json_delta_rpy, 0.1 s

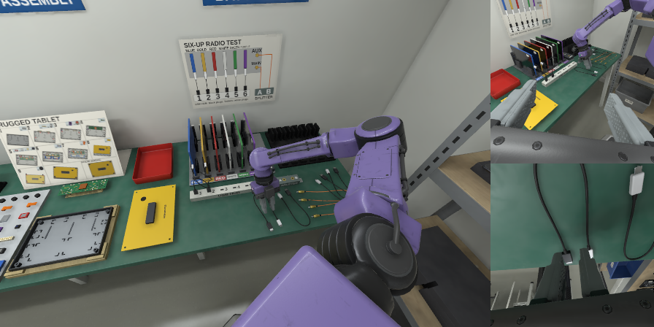R 345 -387 858, -36 11 -93, -35 -94 3, 23. L 383 217 1187, 13 -95 -29, -98 -8 -18, 94. Base. Head -42 47. Camera 109 -54 1534, 51 -46 -73, -67 -74 0

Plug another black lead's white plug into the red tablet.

{"right": {"position": {"x": -5.2, "y": -3.6, "z": 1.2}, "rotation": {"roll": 0.9, "pitch": 2.5, "yaw": 0.1}}}
